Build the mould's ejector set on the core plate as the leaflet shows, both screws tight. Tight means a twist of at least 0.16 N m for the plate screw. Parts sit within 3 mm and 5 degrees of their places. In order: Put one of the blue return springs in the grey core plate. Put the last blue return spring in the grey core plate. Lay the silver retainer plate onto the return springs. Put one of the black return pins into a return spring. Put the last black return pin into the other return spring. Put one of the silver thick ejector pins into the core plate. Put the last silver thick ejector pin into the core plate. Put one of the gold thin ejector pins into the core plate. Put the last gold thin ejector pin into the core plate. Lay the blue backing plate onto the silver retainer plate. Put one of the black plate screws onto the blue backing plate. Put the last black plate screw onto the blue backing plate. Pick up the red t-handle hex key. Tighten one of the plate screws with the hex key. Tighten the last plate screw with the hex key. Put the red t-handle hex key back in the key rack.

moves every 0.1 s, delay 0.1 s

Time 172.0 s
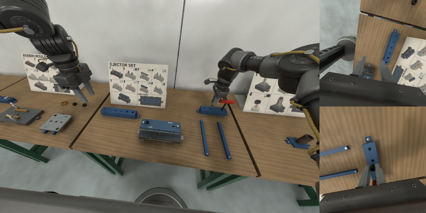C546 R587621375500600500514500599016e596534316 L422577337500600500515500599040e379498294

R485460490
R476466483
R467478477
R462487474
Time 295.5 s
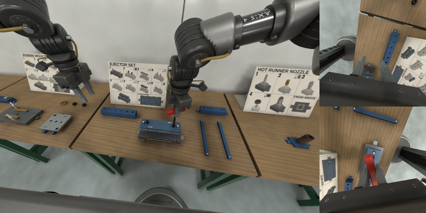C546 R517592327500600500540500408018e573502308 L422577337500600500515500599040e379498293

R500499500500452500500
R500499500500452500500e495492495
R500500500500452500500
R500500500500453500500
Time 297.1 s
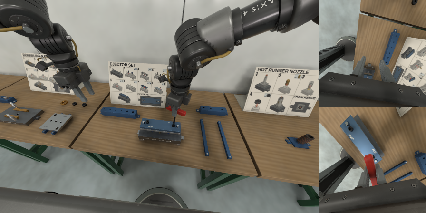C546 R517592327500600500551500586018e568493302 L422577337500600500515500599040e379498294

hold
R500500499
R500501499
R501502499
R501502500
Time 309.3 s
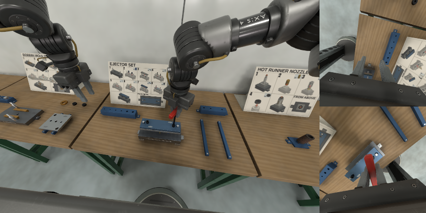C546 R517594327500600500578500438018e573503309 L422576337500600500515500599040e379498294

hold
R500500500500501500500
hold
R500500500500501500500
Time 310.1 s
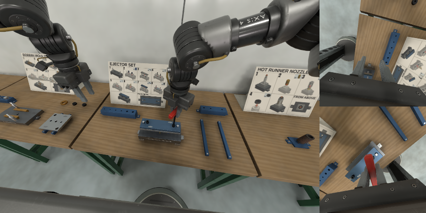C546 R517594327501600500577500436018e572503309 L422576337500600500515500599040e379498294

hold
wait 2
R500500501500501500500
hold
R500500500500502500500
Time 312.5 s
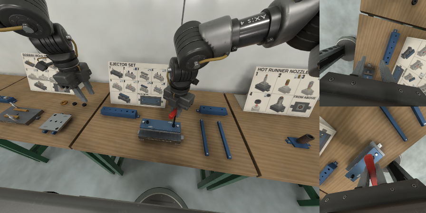C546 R517594327500600500578500437018e573503309 L422576337500600500515500599040e379498294

R500496500
R500493500
R500491500
R500493500
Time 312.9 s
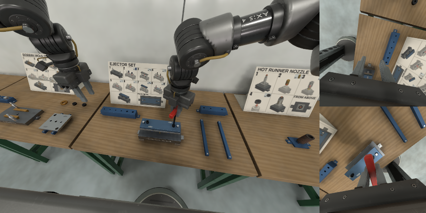C546 R517592327500600500580500440018e573502308 L422576337500600500515500599040e379498294

hold
hold
hold
R500499499500498500500
R500498499500496500500
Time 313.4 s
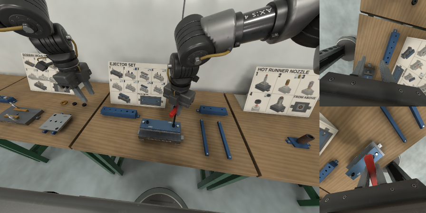C546 R517591327500600500580500440018e573501308 L422576337500600500515500599040e379498293

R500496499500492500500
R500495500500489500500
R500493500500486500500
R499491500500483500500
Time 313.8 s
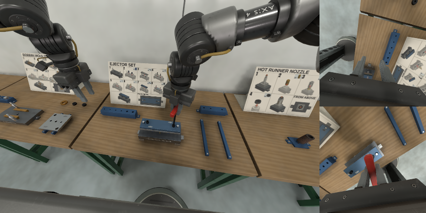C546 R517590327500600500585500448018e573500307 L422576337500600500515500599040e379498294

R497490500500480500500
R494491500500479500500
R490494501500479500500e488491495
R487497502500479500500
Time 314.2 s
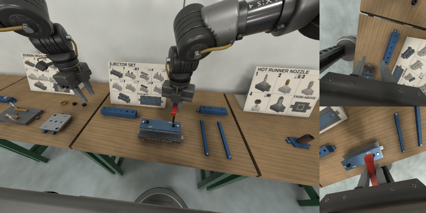C546 R516587327500600500596500471018e572498305 L422576337500600500515500599040e379498294

R486499502500479500500
R484499502500479500500
R485499502501480500500
R485499502501479500500
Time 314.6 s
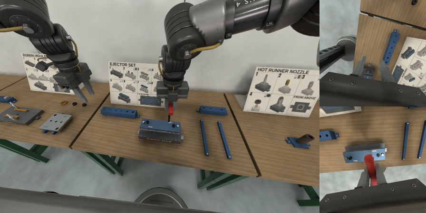C546 R510586328500600500600500499018e566496304 L422577337500600500515500599040e379498294

R485499503500479500500
R485499502500479500500
R484499502500480500500
R484499501500479500500
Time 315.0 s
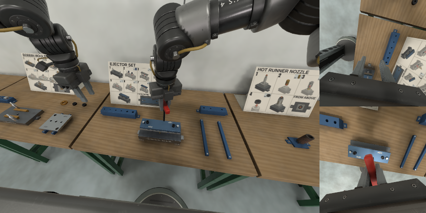C546 R504586329500600500595499530018e559495304 L422577337500600500515500599040e379498294

R484500501500479500500
R484500502500479500500
R484500502500479500500
R484499503500479500500
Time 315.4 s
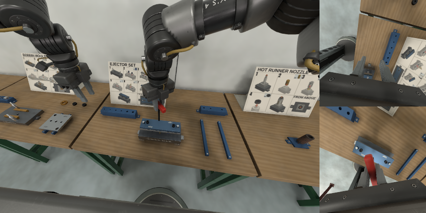C546 R497586330501600500583499556018e553495303 L422577337500600500515500599040e379498294

R485499502500479500500
R485499502500480500500
R486499502500480501500e484497493
R485499501500479500500
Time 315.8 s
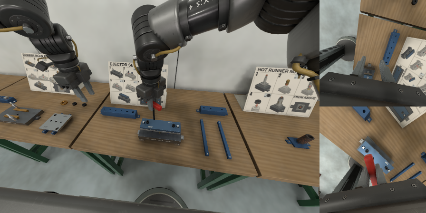C546 R491586331501600500564499577018e546495301 L422577337500600500515500599040e379498294

R486499502500479500500
R486500502500479500500
R488502503500480501500
R489504501500480500500e490504500
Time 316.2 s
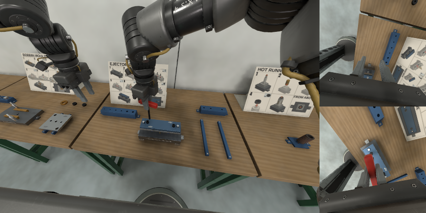C546 R486586332501600500543500590018e539494298 L422576337500600500515500599040e379498294

R493506501500483500500
R496507500500485500500e496507504
R498507500500490500500
R499505499500493500500
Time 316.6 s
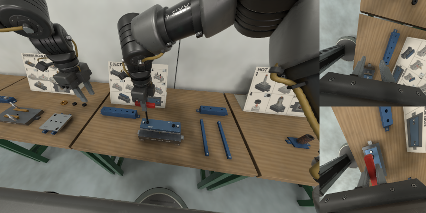C546 R483588332500600500518500598018e536496299 L422577337500600500515500599040e379498294

R500503500
hold
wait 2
R501500499
R502501499
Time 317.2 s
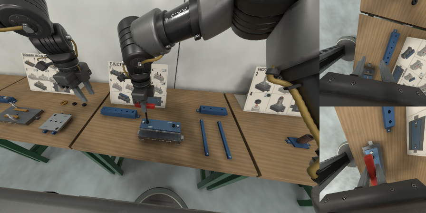C546 R483590332501600500514500599018e536497299 L422576337500600500515500599040e379498293

hold
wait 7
R500499500
R500498500
hold
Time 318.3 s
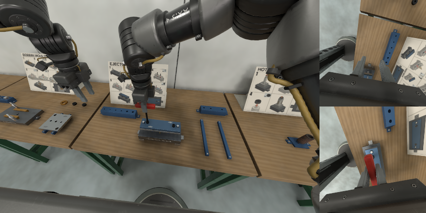C546 R483590332501600500514500599018e536497300 L422576337500600500515500599040e379498293

R500498500
hold
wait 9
R501501500
hold
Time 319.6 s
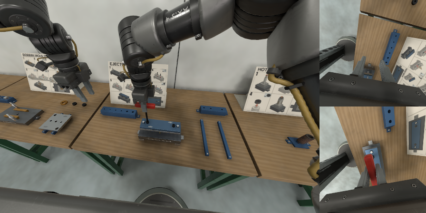C546 R483589332501600500514500599018e536497299 L422576337500600500515500599040e379498293

R500502500
hold
R500501500
R500501500
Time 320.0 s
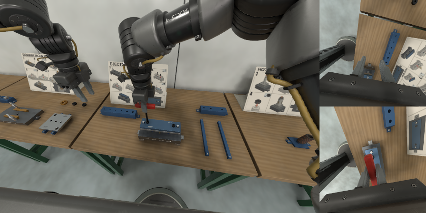C546 R483590332501600500514500599018e536497300 L422576337500600500515500599040e379498293

R501502499
hold
R500501499
R500501500
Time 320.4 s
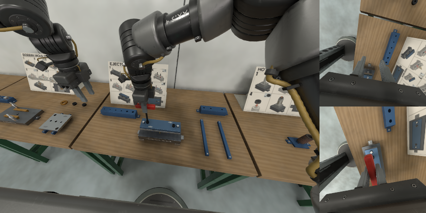C546 R483591332501600500514500599018e536497300 L422576337500600500515500599040e379498293

R500502500
hold
hold
R500501500
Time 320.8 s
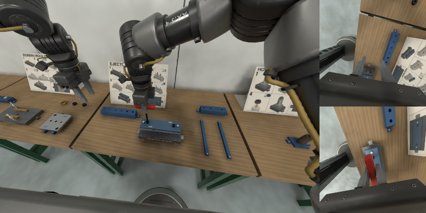C546 R483591332501600500514500599018e536498300 L422576337500600500515500599040e379498294

hold
R500501500
R501501500
R501502500
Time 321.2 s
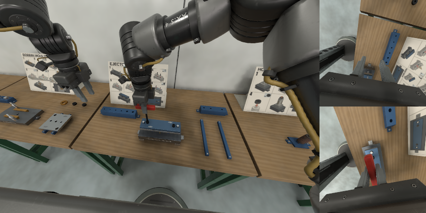C546 R483592332501600500514500599018e536498300 L422576337500600500515500599040e379498294

hold
R500501500
hold
hold
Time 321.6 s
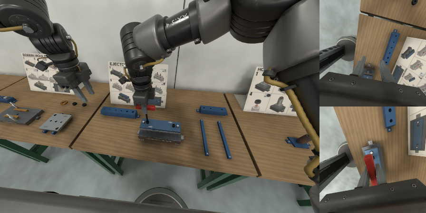C546 R483592332500600500514500599018e536498301 L422576337500600500515500599040e379498294

hold
R500500500
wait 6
R500501500
hold
hold
R500502500
hold
R499501500
hold
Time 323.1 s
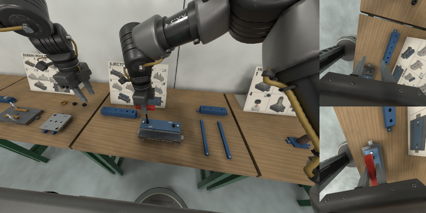C546 R483592332501600500514500599018e536498301 L422576337500600500515500599040e379498294

hold
R500502500
hold
R501501500
hold
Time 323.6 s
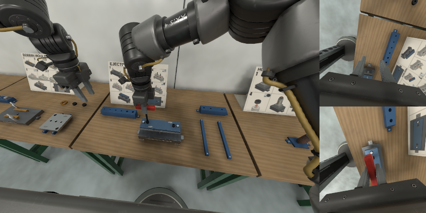C546 R483592332501600500514500599018e535498301 L422576337500600500515500599040e379498294

hold
R501502500
hold
R501501500
R500501500
hold
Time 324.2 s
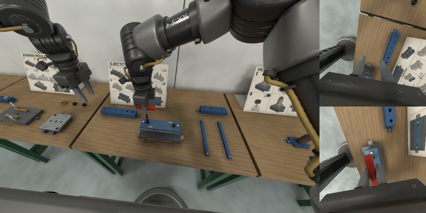C546 R483592332500600500514500599018e536498301 L422576337500600500515500599040e379498294

hold
hold
R500501501
hold
R500502501
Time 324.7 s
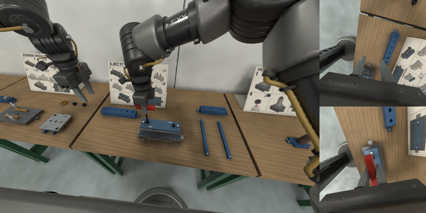C546 R483592332501600500514500599018e536498301 L422576337500600500515500599040e379498294

hold
R500501500
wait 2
R500502500
R500502499
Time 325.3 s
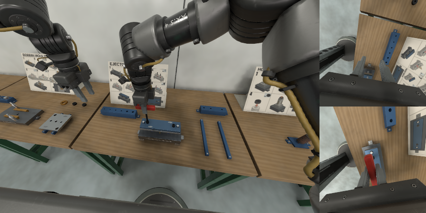C546 R483592332501600500514500599018e536498301 L422576337500600500515500599040e379498294

R500501499
hold
hold
hold
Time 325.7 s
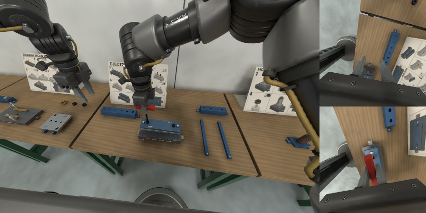C546 R483592332501600500514499599018e536498300 L422576337500600500515500599040e379498294

R500501500
hold
R500502500
hold
R500501500
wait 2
R500499500
R500498500
R500497500
R500497499501500500500
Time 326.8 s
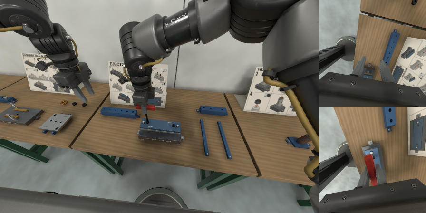C546 R483592332501600500514500599018e536498300 L422576337500600500515500599040e379498293

R500497499
hold
hold
hold
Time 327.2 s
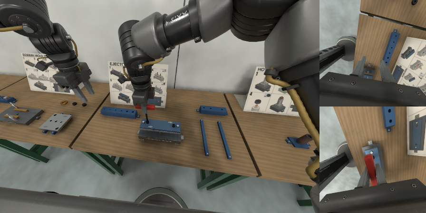C546 R483591332501600501514499599018e536498300 L422576337500600500515500599040e379498294

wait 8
R501500500
hold
hold
hold
hold
R501499500
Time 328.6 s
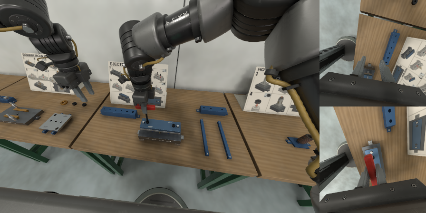C546 R483591332500600501514499599018e536498300 L422576337500600500515500599040e379498294

hold
R500499500500500499500
hold
hold
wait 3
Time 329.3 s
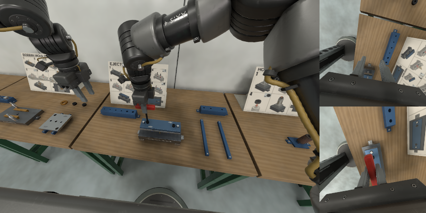C546 R483591332501600501514499599018e535498300 L422576337500600500515500599040e379498294

hold
R501500500
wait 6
R501500500
R501501500
R501502500
R501502500
R501502500
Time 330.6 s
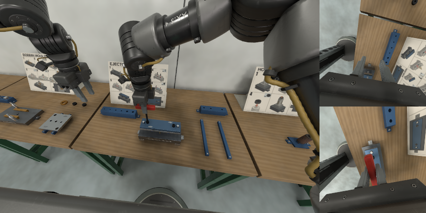C546 R483592332501600501514499599018e536498300 L422576337500600500515500599040e379498294

R501502500
R501502500
R501502500
R500500500
hold
